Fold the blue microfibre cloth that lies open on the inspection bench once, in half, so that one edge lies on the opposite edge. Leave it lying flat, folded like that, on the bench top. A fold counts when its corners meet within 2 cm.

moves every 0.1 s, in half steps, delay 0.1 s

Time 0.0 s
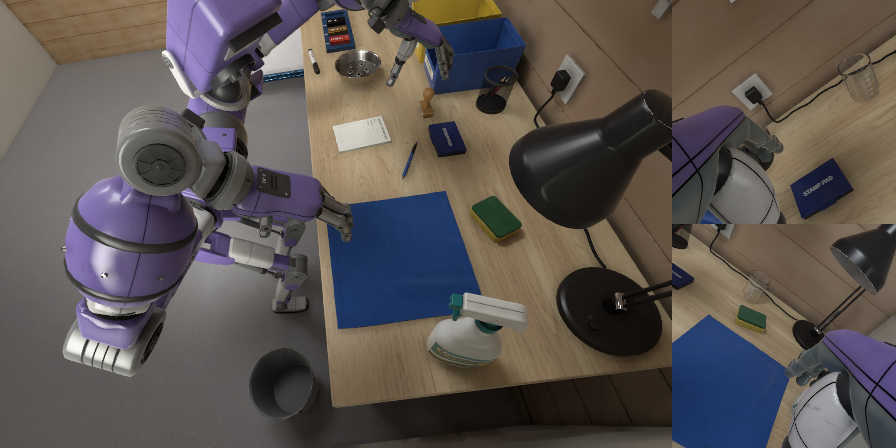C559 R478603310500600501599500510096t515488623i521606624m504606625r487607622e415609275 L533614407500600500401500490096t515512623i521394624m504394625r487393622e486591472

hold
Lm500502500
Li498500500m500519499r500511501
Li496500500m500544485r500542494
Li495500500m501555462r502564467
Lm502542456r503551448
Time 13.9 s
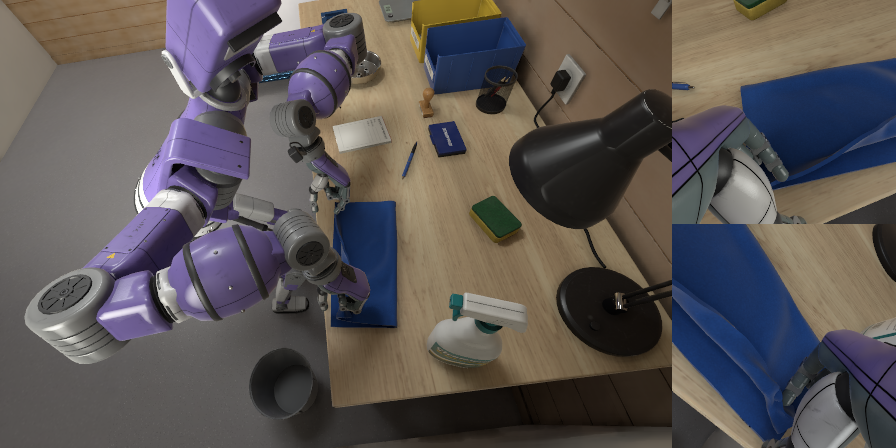C559 R485659298468591472593536509022t515521624i515573626m507543574r490540566e410598279 L479659356470588463407464490022t515479624i515427625m507457575r490460566e495608442

R498412496t500497500i500502500 L496412502t500503500e466396517
R505416497i500502500 L502416504i500498500e475432516
R505444497e515504494 L505442504e489472511
R503480500 L503478502
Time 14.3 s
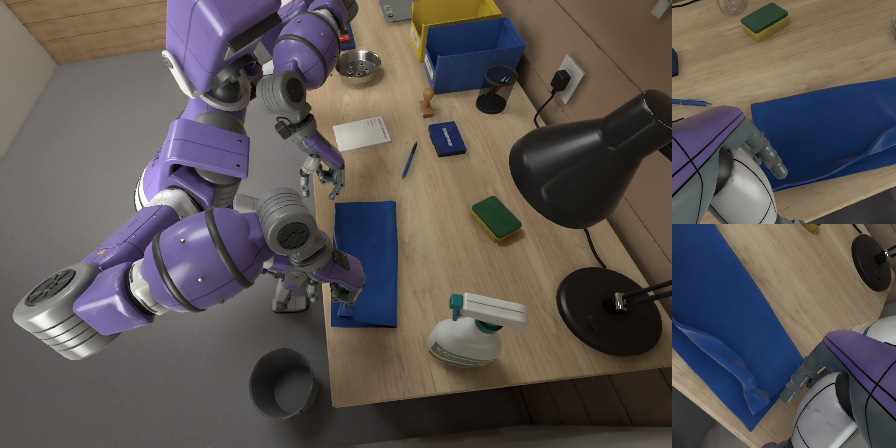C559 R484642297468591472593535510026t515518624i515575626m507543574r490540566e408597279 L477642356470588463407464490027t515482624i515424625m507457575r490460566e489589444

hold
R500500500
R503502500t500498500i500502500
R521514499
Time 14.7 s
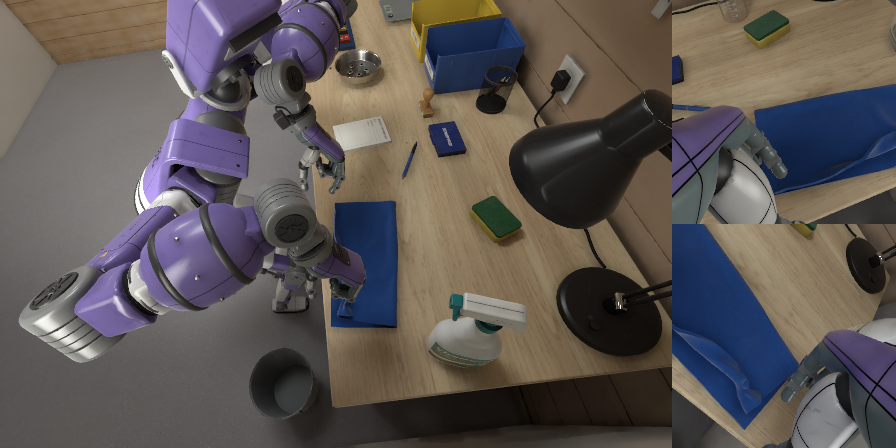C559 R484640297468591472593536510027t515518624i515576626m507543574r490540566e409598279 L477640357470588463407464490027t515483624i515424625m507457575r490460566e489588445

R542528498
R561546497t501498500i500502500
R567560496
R561570497
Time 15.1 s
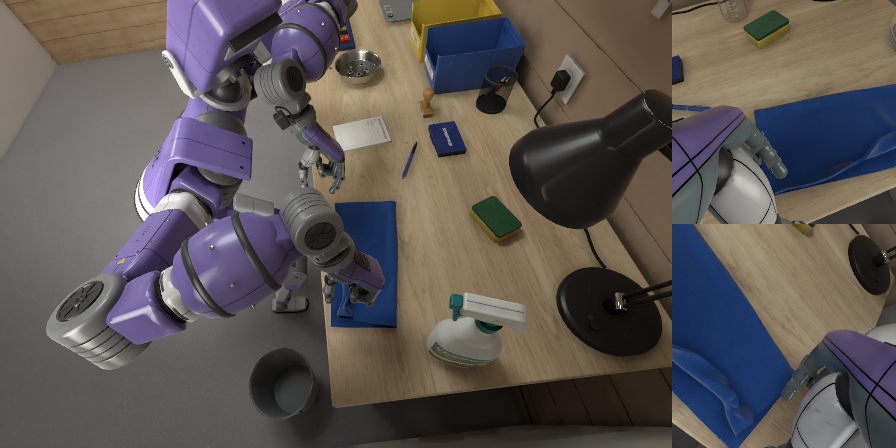C559 R493646297467591473593536509031t515515624i515579626m507543574r490540566e417600277 L478640357470588463407464490027t515483624i515424625m507457575r490460566e489588445

R548568497t500499500
R528554497
R514540498
R506528499
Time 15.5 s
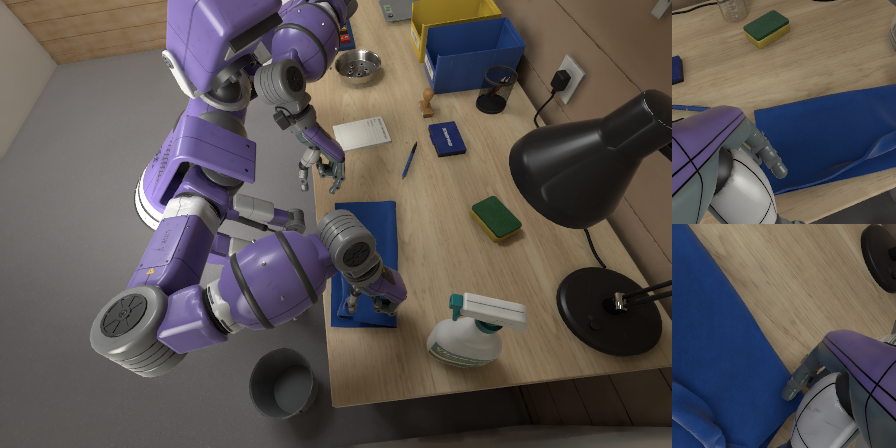C559 R501659296467590473593536509032t515514624i515579626m507543574r490540566e427605274 L478640357470588463407464490027t515483624i515424625m507457575r490460566e489588445

R503518500
R509508502
R515502504
R525500507
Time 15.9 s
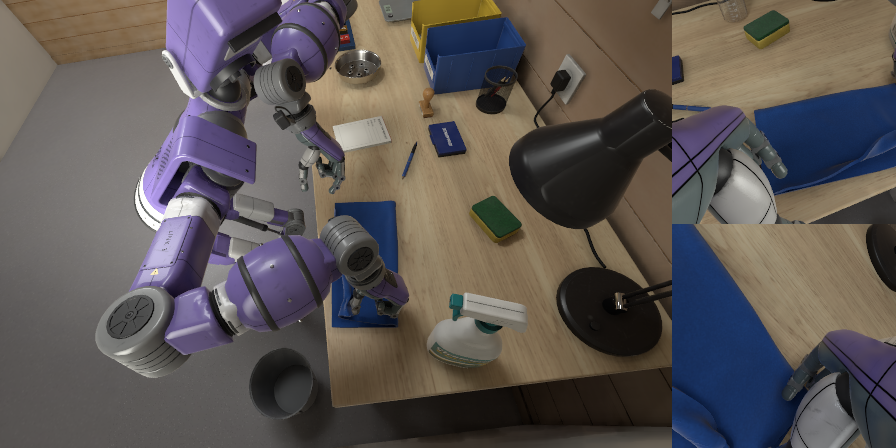C559 R503662297468591472593536509032t515514624i515579626m507543574r490540566e428606274 L477640357470588463407464490027t515483624i515424625m507457575r490460566e489588445

R532500508
R537500508
R535500510
R530500511
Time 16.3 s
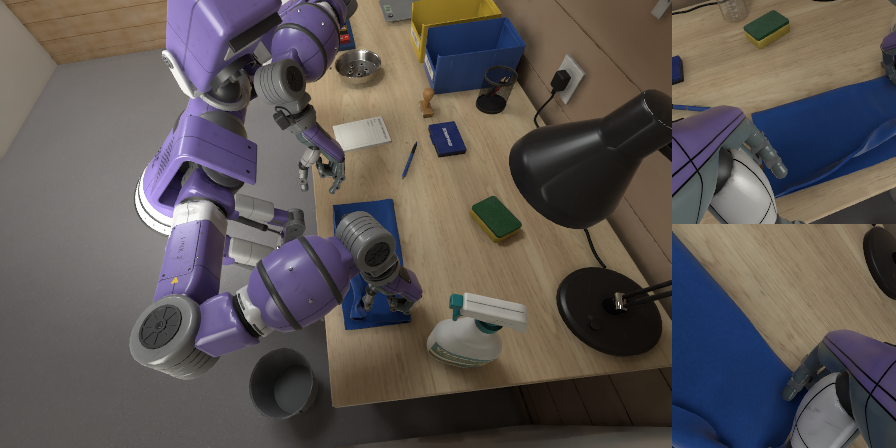C559 R509662298468591473593536509032t515514624i515579626m507543574r490540566e435612274 L478640357470588463407464490027t515483624i515424625m507457575r490460566e489588445

R523500506
R513496503
R503488502
R493474509
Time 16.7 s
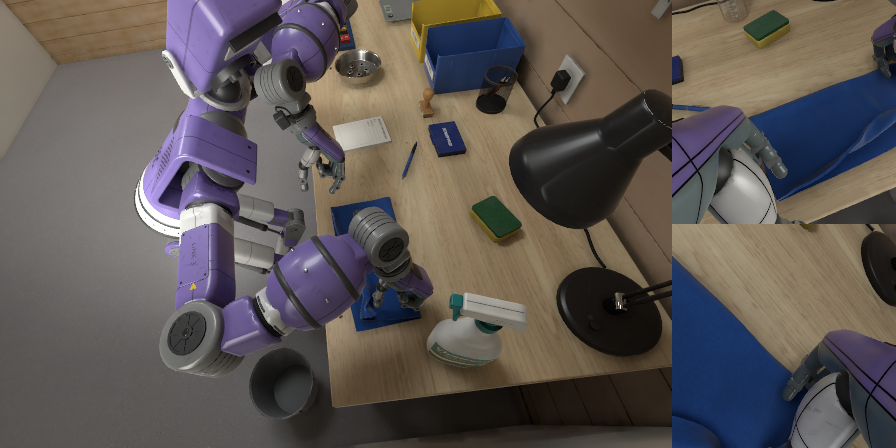C559 R513661299468591473593536509032t515514624i515579626m507543574r490540566e442619274 L478640357470588463407464490027t515483624i515424625m507457575r490460566e489588445

R484464520
R469464542
R454472561
R448484569
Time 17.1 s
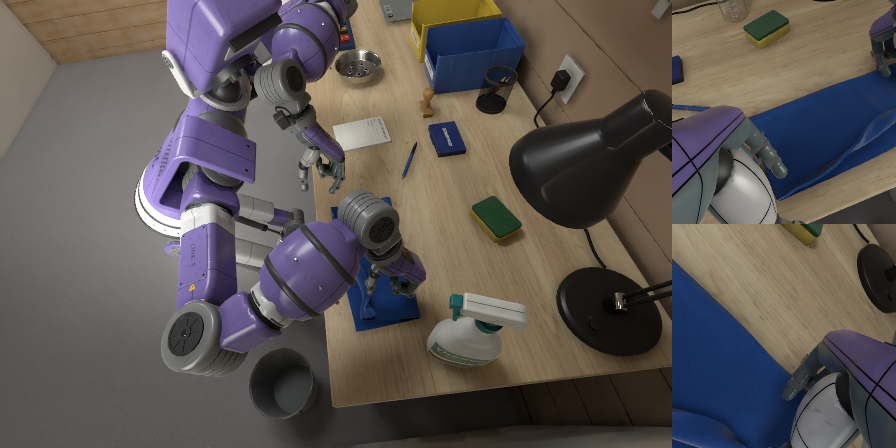C559 R509655306468591472593536510032t515514624i515579626m507543574r490540566e442619274 L478640357470588463407464490027t515483624i515424625m507457575r490460566e489588445

R453498562
R471504540
R488502516
hold
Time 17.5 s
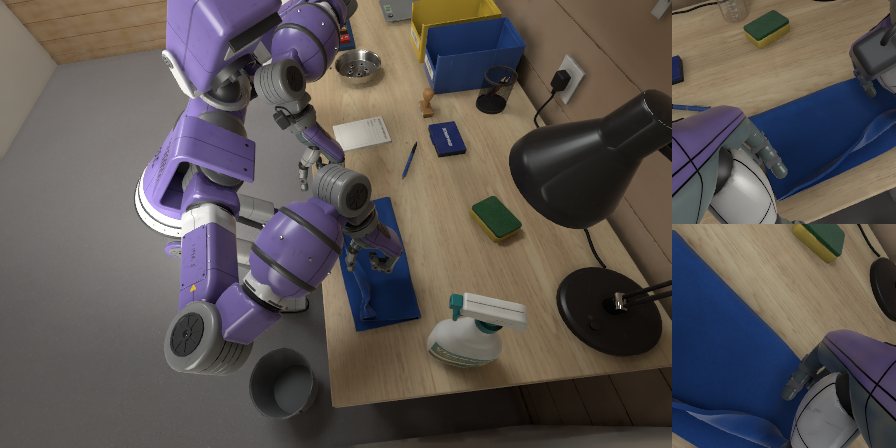C559 R501654316468591472593536509032t515514624i515579626m507543574r490540566e443619274 L478640357470588463407464490027t515483624i515424625m507457575r490460566e489588445

hold
R496518505
R490532510
R484536508
R482528504
